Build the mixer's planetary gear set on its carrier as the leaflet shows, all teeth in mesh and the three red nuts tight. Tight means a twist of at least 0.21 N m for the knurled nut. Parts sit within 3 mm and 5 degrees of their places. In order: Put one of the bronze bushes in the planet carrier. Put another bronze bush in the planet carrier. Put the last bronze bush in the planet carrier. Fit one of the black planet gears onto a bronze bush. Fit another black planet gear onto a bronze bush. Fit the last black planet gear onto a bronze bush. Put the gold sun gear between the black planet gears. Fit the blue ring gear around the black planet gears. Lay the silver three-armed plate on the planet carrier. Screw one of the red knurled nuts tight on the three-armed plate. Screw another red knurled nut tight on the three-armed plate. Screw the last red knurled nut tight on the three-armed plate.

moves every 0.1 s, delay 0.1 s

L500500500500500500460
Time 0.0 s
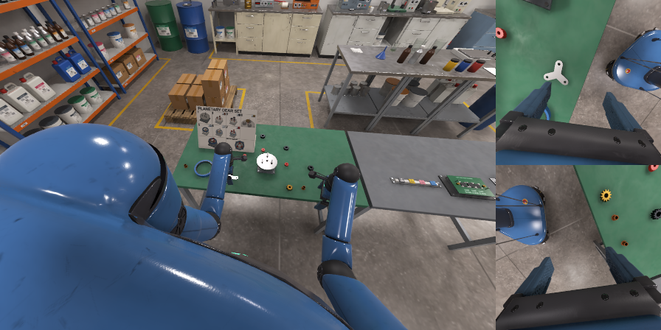C554 R586677331497600508537494593094e568643253 L480697374506600506503506400094e467651292

R504500498500501500500 L503499496501505500460
R512499496500503500500 L509498490502512500460
R522499492500506500500 L515498482502520500500
R532499488500508500500 L520498476503526500500
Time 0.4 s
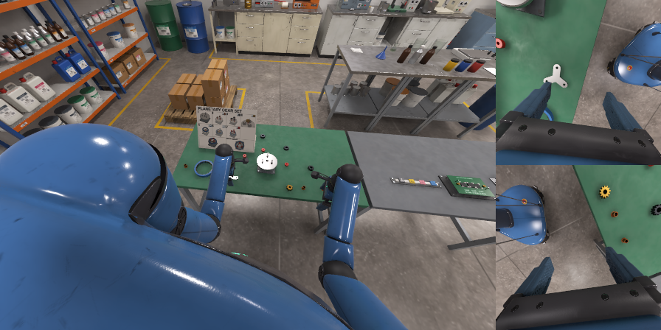C554 R590677329497600508540494592094e569643253 L483697371507600507490508401090e468651289

R537500486500509500500 L523497473504529500460
R538500486500509500500 L524497473504530501474
R531500488500508500500 L523498474504531501500
R522500491500506500500 L523498474505531501500
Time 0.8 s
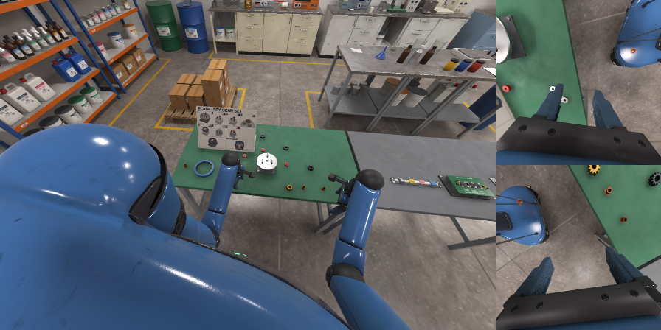C554 R605677324498600508551494586094e573643251 L492695360509599510448513415054e467653280

R512500495500503499500 L523498474505530501500
R504499498500501499500 L522497474505530501500
L519497478504526501500
L515498482503520501500
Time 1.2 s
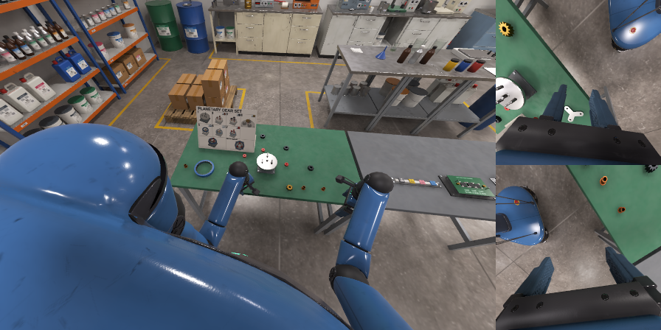C554 R610677322498600508555494583094e576643250 L502694348512598513416517449042e465653270

L510499489502512500500
L504500496501505499500
hold
hold
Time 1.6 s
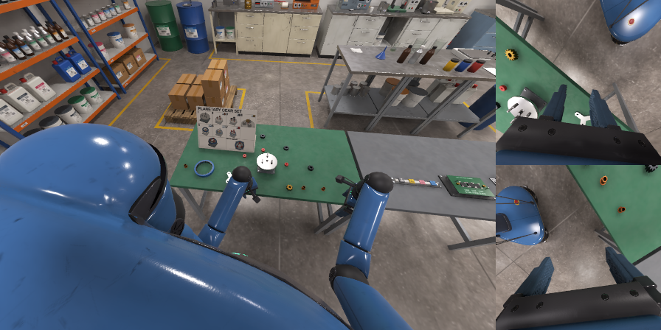C554 R610677322498600508555494583094e576643250 L506694344514598514409518463042e463653267

hold
B501500500
B504499500
B508498500
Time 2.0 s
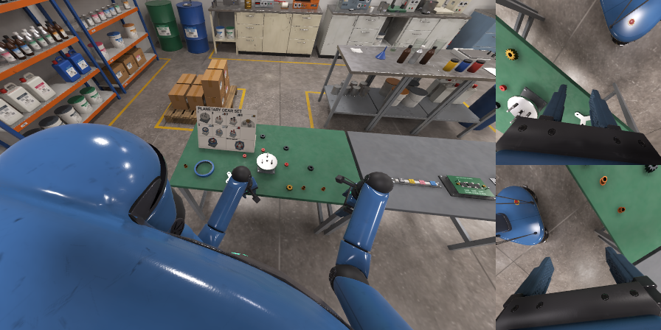C554 R610677322498600508555494583094e576643250 L506694345514598513409518463042e463653267

B511496501
B515495501
B519495501
B522494501
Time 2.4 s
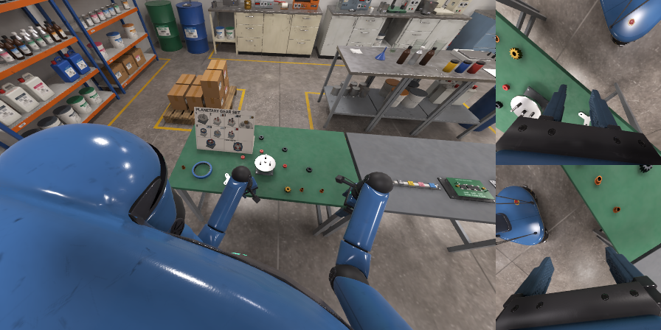C554 R610676322499600508555494583094e575643249 L506694345514598513409518463042e462653266

B524493501
B527492501
B530491501
B533490502
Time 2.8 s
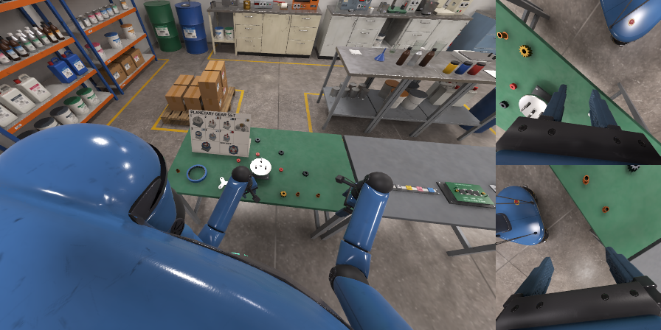C554 R610676322499600508555494583094e575643249 L506694345514598513409518463042e462653266

B534490502
B535490501
B537489501
B538489502
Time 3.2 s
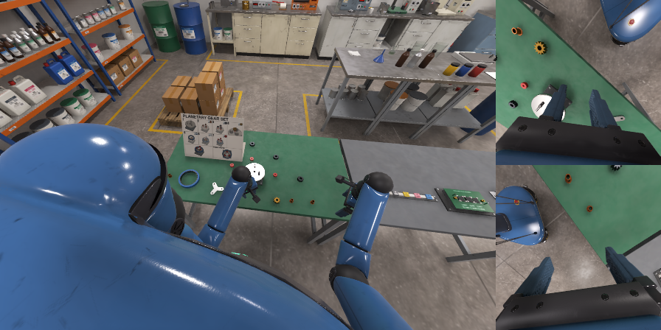C554 R610677322498600508555494583094e574643248 L506694344514598513409518463042e461653265

B538489502
B537489502
B537489502
B536490501
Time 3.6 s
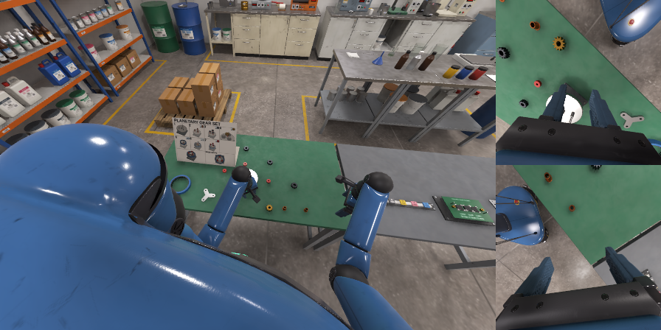C554 R610677322498600508555494583094e574643248 L506694344514598513409518463042e461653265

B535490501
B534490502
B532491502
B530492501
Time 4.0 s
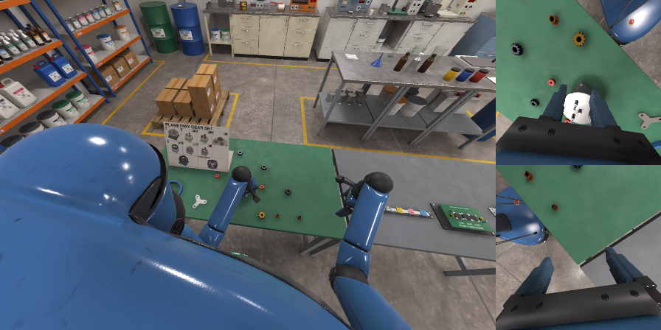C554 R610677322498600508555494583094e574643248 L506694344514598513409518463042e461653265

B527492501
B524493501
B521494501
B518495501
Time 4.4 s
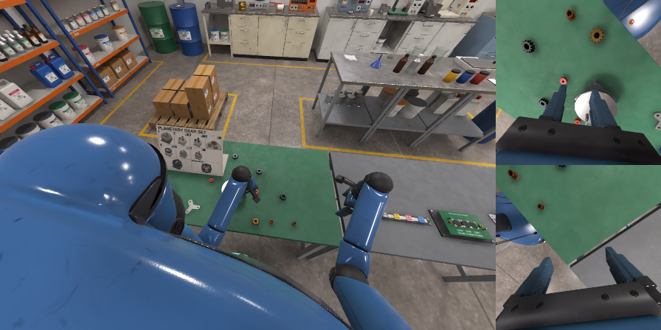C554 R610677322498600508555494583094e574643249 L506694344514598513409518463042e462653265

B514495501
B510497500
B507498500
hold
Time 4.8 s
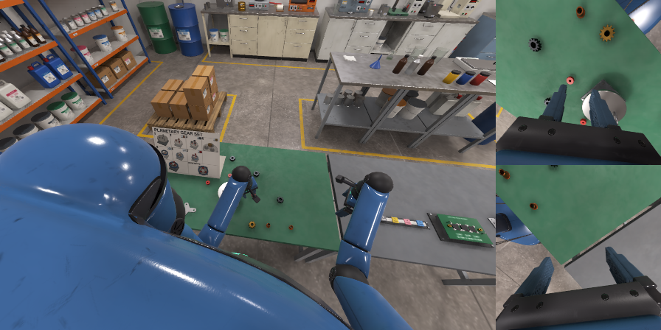C554 R610677322498600508555494583094e575643249 L506694344514598513409518463042e462653266

hold
hold
hold
hold
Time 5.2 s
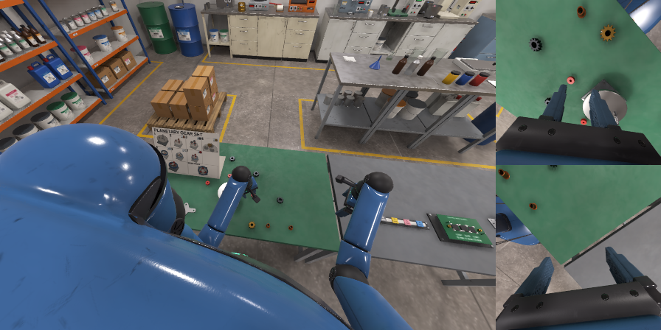C554 R610677322498600508555494583094e576643250 L506694345514598513409518463042e463653267

hold
hold
R500503500 L500503500
R500508500e500509500 L500508500e500509500
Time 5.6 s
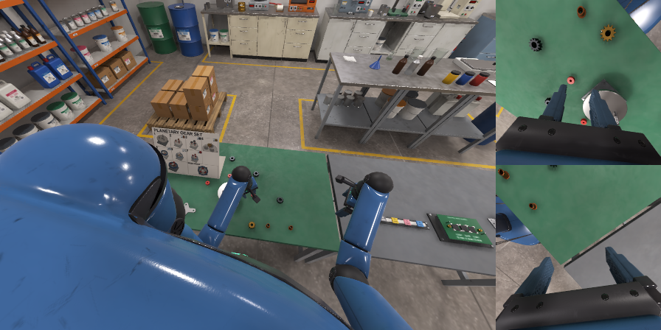C554 R610677322498600508555494583094e575643250 L506694344514598513409518463042e463653266

R499515499e500518500 L499515499e500518500
R500521499e500522500 L500521500e500522500
R500526500e499521499 L500526500e500521499
R500526501e499521499 L500526500e499520499
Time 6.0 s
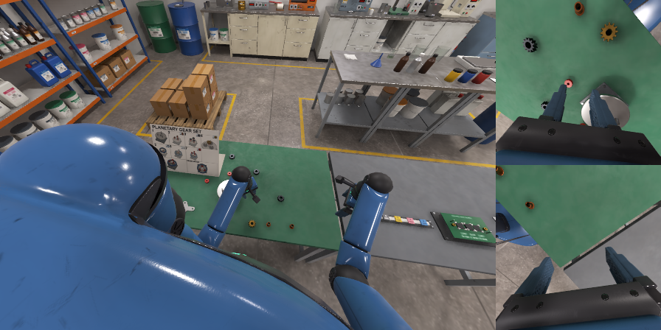C554 R610677322498600508555494583094e576642250 L506695345514598513409518463042e463652267

R500522500e500520500 L500522500e500520500
R500519500e500520500 L500519500e500520500
R500518500e500520500 L500518500e500520500
R500518500e500520500 L500518500e500520500
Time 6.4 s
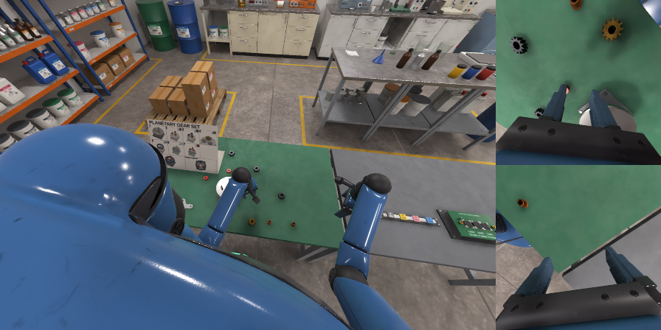C554 R610679322498600508555494583094e575642249 L506696344514598513409518463042e463652266

R500518500e500520500 L500519500e500520500
R500520500e500520500 L500520500e500520500
R500520500e500520500 L500519500e500520500
R500517500e500520501 L500517500e500520500
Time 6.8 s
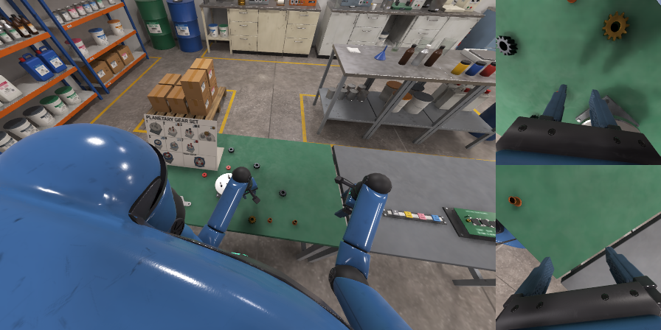C554 R610678322498600508555494583094e575642250 L506696344514598513409518463042e463652266

R500511500e501518502 L500512500e501519501
hold
hold
R500500499
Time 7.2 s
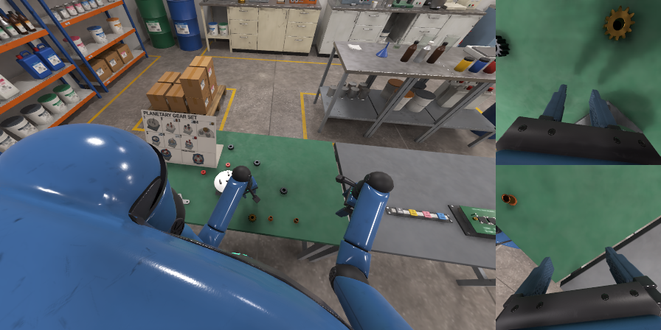C554 R610676322498600508555494583094e576643250 L506694344514598513409518463042e463653266

hold
hold
L505500493501507501500
L512499485503516501500
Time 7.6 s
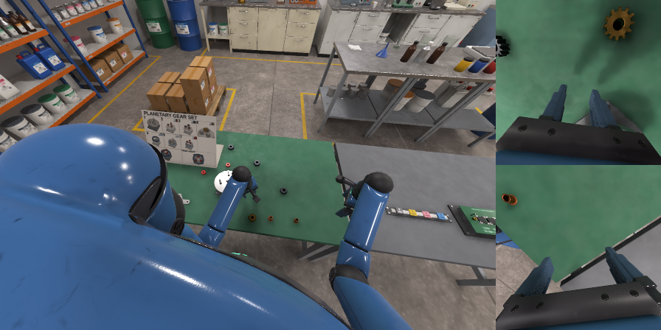C554 R610677322498600508555494583094e576643250 L506694344514598513409518464042e463653267

L518498479505523502500
L521497475506528502500
L523497473507530502500
L523497473507530503500
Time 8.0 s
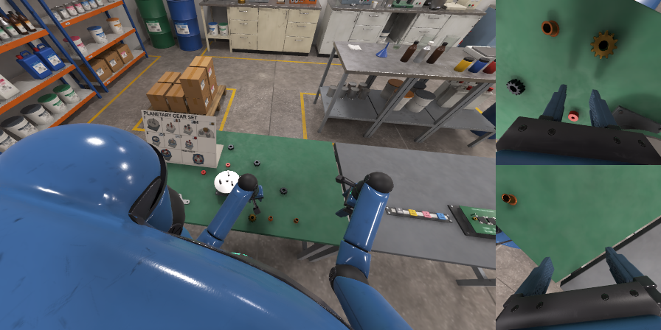C554 R610677322498600508555494583094e576643250 L514693335516597516401516501042e460653263

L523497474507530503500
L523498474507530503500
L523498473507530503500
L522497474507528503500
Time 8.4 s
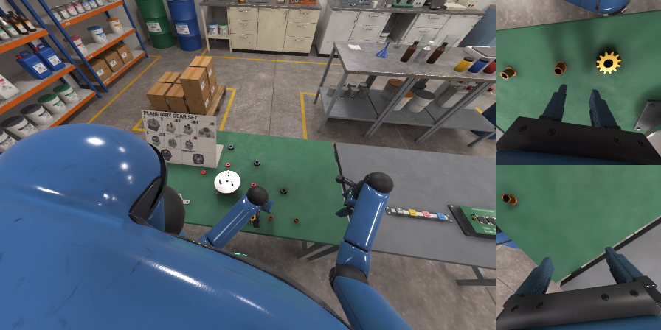C554 R610677322498600508555494583094e576643250 L525692323519596519412508546042e455652261

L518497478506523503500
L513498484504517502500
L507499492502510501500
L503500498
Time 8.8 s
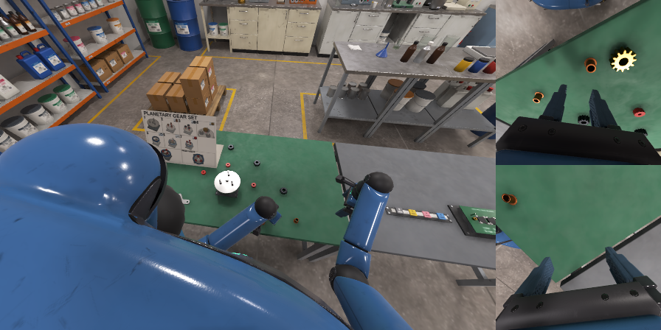C554 R610677322498600508555494583094e576643250 L532691314521596520430500572042e452652263

hold
hold
L494500498499508501500
L488500495499518501500
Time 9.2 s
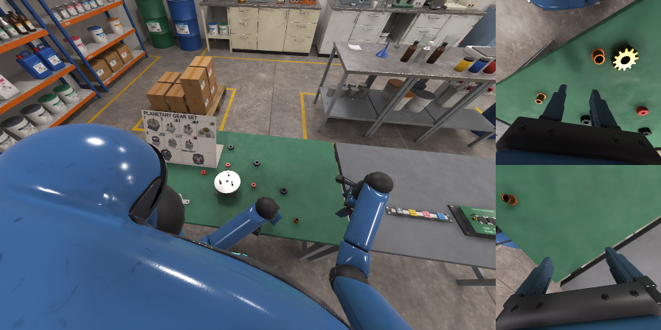C554 R610677322498600508555494583094e576643250 L532691314521596520432500574042e452652263

L483500493499526501500
L479500492499532501500
L478500493500534500500
L479500493500533499500
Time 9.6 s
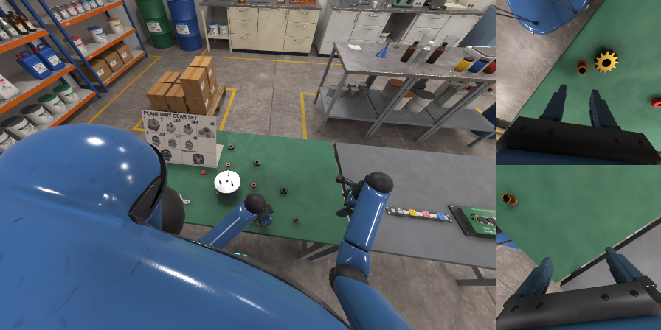C554 R610677322498600508555494583094e576643250 L524691311526596508469500595042e449651258

L483500493500528499500
L487499495500521499500
L493500497500511499500
L498500499500504500500
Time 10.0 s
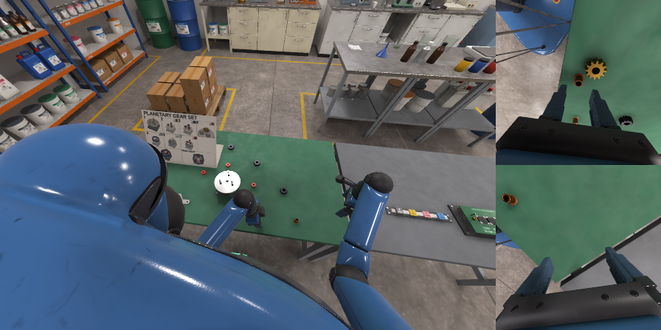C554 R610677322498600508555494583094e576643250 L517691309529596498505501600042e448650251

hold
hold
L501506500
L502513500
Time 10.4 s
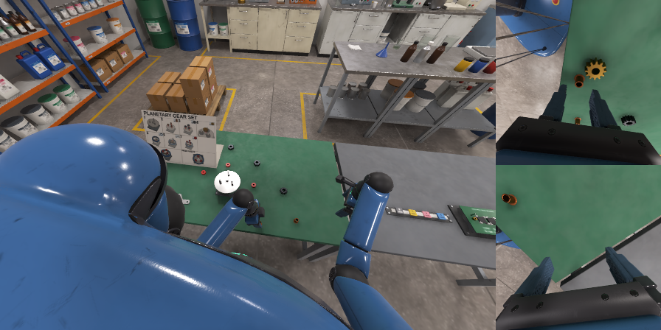C554 R610677322498600508555494583094e576643250 L517691309529596497507500600042e448650251

L502518500
L502519500
L502517500
L501513500501500500471
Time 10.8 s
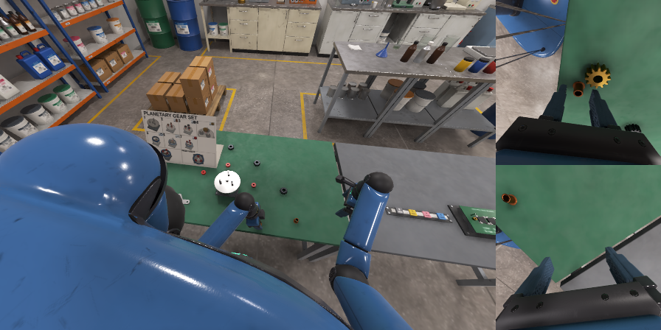C554 R610677322498600508555494583094e576643250 L518699309529596497507501600042e448650251

hold
L500501499
hold
L500500500
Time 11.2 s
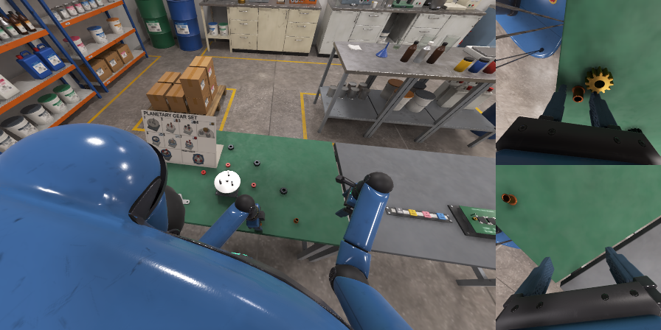C554 R610677322498600508555494583094e576643250 L518702309529596498507500600040e447649251

hold
hold
hold
L500498500
L500489500500499500500
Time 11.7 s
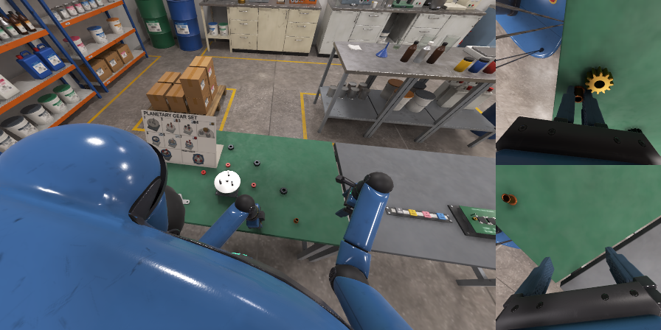C554 R610677322498600508555494583094e576643250 L518702309529596498507500600017e447649251

L498479502500498500500
L494473509499495501500
L489471517499490501500
L483471528499483502500
